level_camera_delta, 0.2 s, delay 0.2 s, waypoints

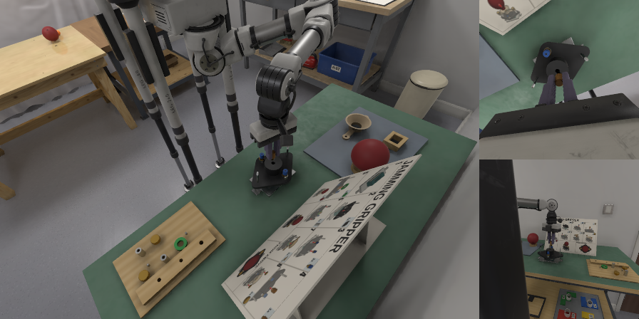R 50 491 421, 1 100 0, -89 1 -45, 15. Base. Camera 618, -7 77 63, 100 9 0

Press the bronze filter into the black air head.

R504516503500500500494 B500500500
